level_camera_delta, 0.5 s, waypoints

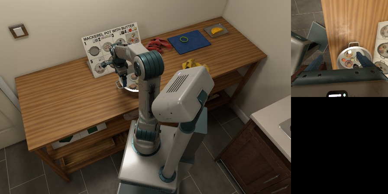R -115 966 830, 0 100 0, -45 0 89, 110. Base. Camera 1207, 3 81 58, 100 -3 0

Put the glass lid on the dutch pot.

done
